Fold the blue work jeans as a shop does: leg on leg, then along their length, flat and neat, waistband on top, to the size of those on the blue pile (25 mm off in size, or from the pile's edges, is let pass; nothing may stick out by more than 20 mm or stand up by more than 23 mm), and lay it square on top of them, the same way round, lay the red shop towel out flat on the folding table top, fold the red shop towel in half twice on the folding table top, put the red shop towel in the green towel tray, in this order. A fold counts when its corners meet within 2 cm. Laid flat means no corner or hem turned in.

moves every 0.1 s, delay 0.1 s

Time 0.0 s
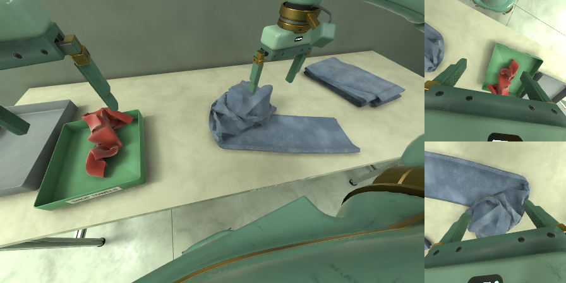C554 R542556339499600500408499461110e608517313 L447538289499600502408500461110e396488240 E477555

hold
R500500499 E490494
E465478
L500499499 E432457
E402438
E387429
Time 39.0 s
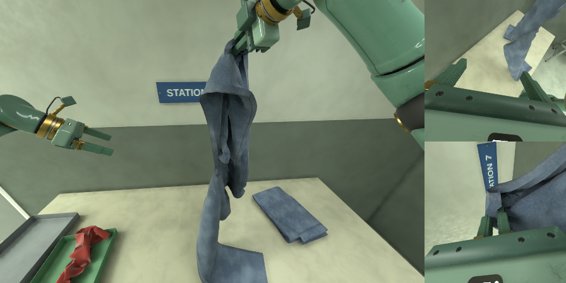C531 R515487368461543581519590462011e589511304 L414559355561565544558501418110e375543263 E494532

hold
hold
hold
hold
hold
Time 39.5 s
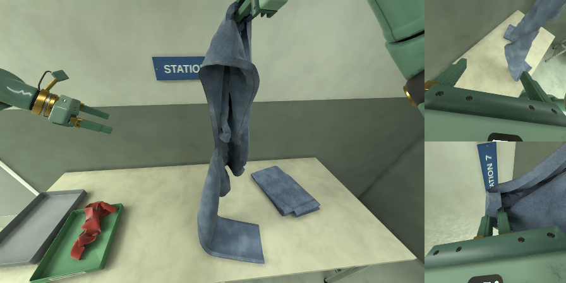C535 R515486368461543581519590462011e589510304 L414557356561565544558501418110e375541263 E494536

hold
hold
hold
hold
hold
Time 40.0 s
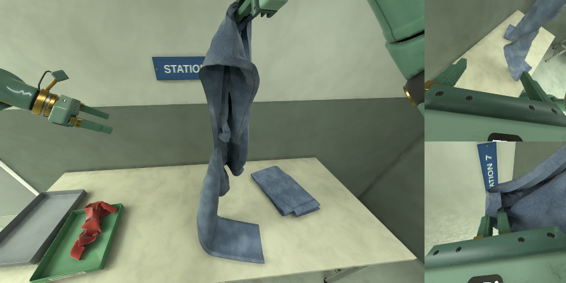C535 R515486368461543581519590462011e589510304 L414557356561565544558501418110e375541263 E494536

hold
hold
hold
hold
hold
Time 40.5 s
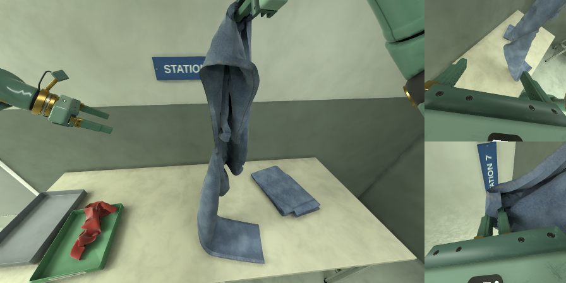C535 R515486368461543581519590461011e589510304 L414557356561565544558501418110e375541263 E494536

hold
hold
hold
hold
hold
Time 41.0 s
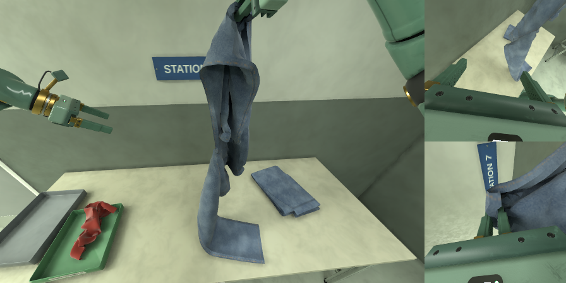C535 R515486368461543581519590461011e589510304 L414557356561565544558501418110e375541263 E494536

hold
hold
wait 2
L507515498501499498500
L515532497503498496500
L517538495504498495500
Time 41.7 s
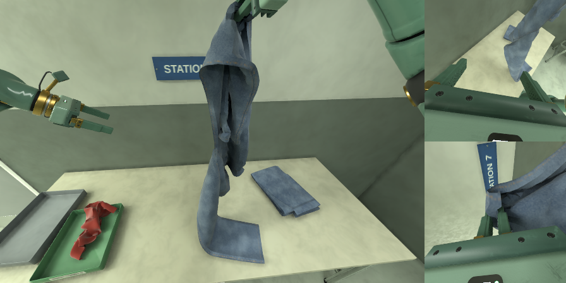C535 R515486368461543581519590461011e588510304 L416562356562564545558501419110e373545261 E494536

L517537493504498495500
L518537493504498495500
L519539494504499495500
L519539496504499495500
L518539497504498496500
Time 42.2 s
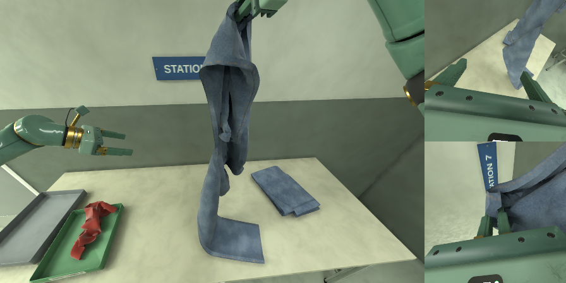C535 R515486368461543581519590461011e589510304 L426583354566555552561502421110e372556256 E494536

L518540496504498496500
L518539495504499495500
L518538496504499495500
L518539497503498495500
L518538497503498495500
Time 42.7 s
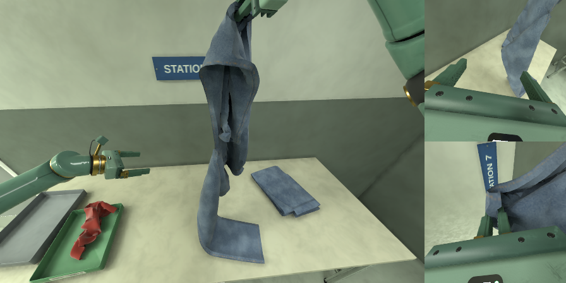C535 R515486368461543581519590461011e589510304 L436604352569545557563502422110e375569254 E494536

L518537496504498496500
L517538496504498496500
L517540496504498495500
L518541496504498495500
L518541497504498495500
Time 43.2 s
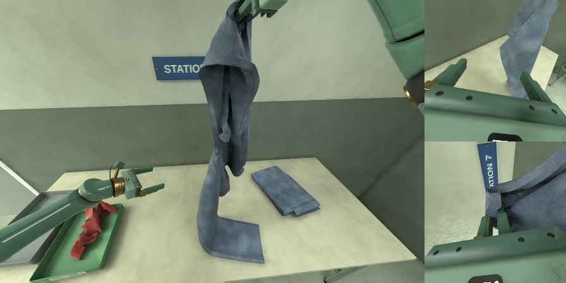C535 R515486368461543581519590461011e589510304 L445625351570535562566501425110e385588252 E494536

L517540498504498496500
L516539498504498496500
L516537497504498495500
L515534496504498496500
L510522496
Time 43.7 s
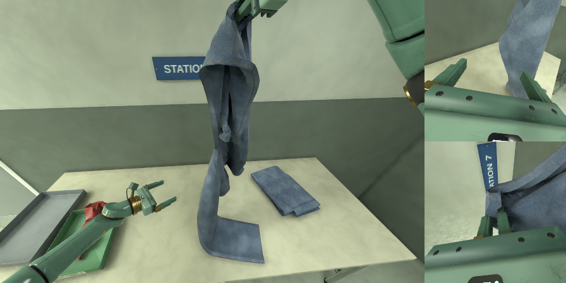C535 R515486368461543581519590461011e588510304 L454646350571524566568501427110e404605250 E494536

L504507498501499499500
hold
hold
hold
hold
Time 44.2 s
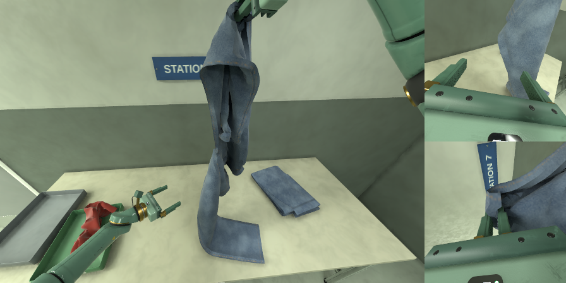C535 R515486368461543581519590462011e588510304 L456650350570522567569501428110e406607249 E494536

L500499500
hold
L500499500
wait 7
R505497495 L488489495499500501500
R510497492 L477479490498499502500
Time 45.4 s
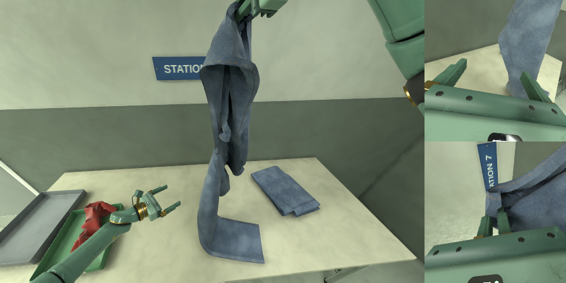C535 R516486368461543582519590461011e589510304 L454648349570523567569501428110e404606249 E494536

R512497490 L471474487497499502500
R512497489 L472474487498499502500
R512498490 L472473488498499502500
R512499491 L473474489498499502500
R512499491 L472474489498499502500
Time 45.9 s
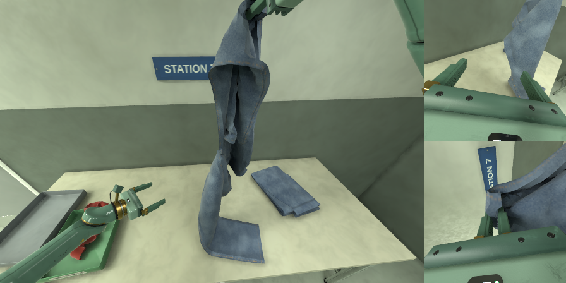C535 R522486363461542582518591462011e595511302 L439635343567530568571501430110e386594241 E494536

R511498491 L472474488498499502500
R511498489 L472474488498499502500
R512498489 L472475489498500502500
R512498489 L472476489498500502500
R512499489 L472476489498499502500
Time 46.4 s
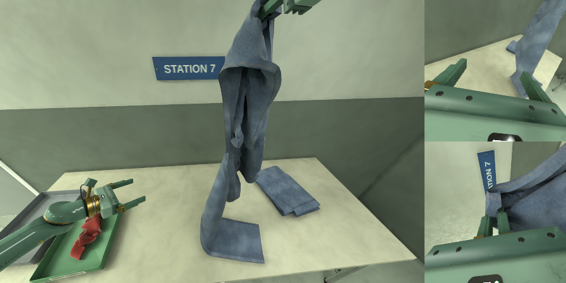C535 R529485359461542582519591462011e601512299 L424621337565535568572501431110e374580234 E494536

R511498489 L472476490498499502500
R511497490 L472475490498499502500
R511497490 L472475489497499502500e488467490
R512498490 L472475489498499502500
R512498491 L471476490498499502500
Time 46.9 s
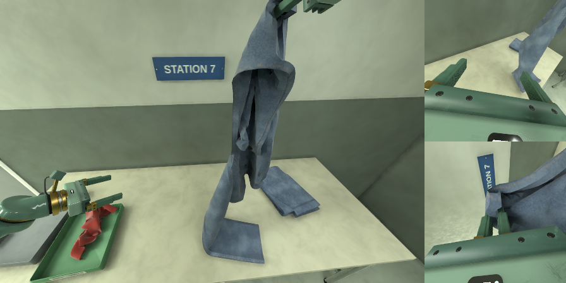C535 R535486354461542582518591462011e607513296 L409609332562541568574500433110e367564227 E494536

R512498491 L471477490498499502500
R512497490 L471474490498499503500
R512498490 L472473488497499502500
R511499490 L473473487498499502500
R511499490 L474475487498499502500
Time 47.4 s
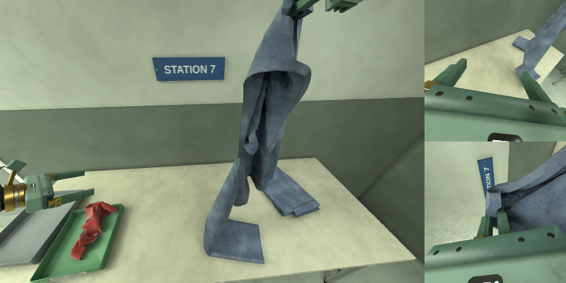C535 R541486350461543582519591462011e612515292 L394596326558546567575500434110e364545223 E494536

R512498490 L473475488498499502500
R512497490 L472474489498499502500e502471494
R512497490 L471474490498499503500
R511497490 L473476491497499503500
R507498493 L483485494
